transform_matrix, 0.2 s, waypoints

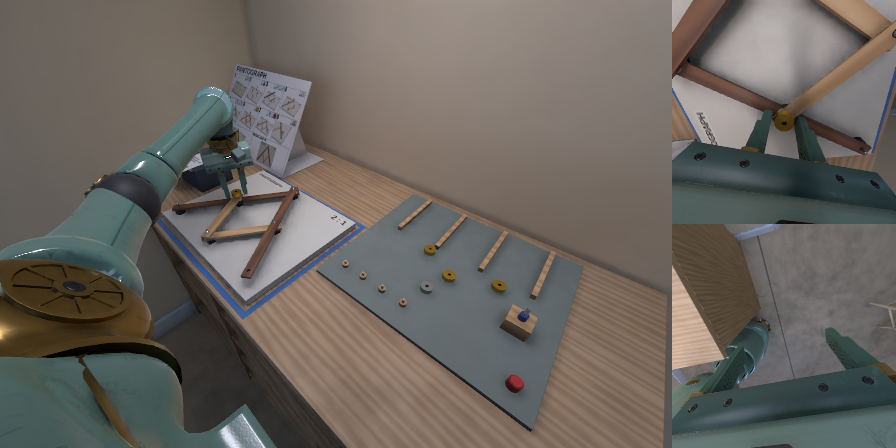R 381 -469 1098, 0 0 -100, 0 -100 0, 110. L 430 679 912, -1 0 -100, -94 34 1, 34. Base. Camera 160 59 1309, 56 53 -63, 69 -73 0
right matrix: 1.000 0.000 0.000 0.381 0.000 -1.000 0.000 -0.469 0.000 0.000 -1.000 1.098; gripper: 0.110
left matrix: -0.343 -0.939 -0.006 0.430 -0.939 0.343 -0.001 0.679 0.003 0.005 -1.000 0.912; gripper: 0.034
base: 0.000 0.000 0.000

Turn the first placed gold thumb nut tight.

right matrix: 1.000 0.000 0.001 0.381 0.000 -1.000 0.000 -0.470 0.001 0.000 -1.000 1.098
left matrix: 0.116 -0.993 -0.003 0.429 -0.993 -0.116 0.000 0.679 -0.001 0.002 -1.000 0.912
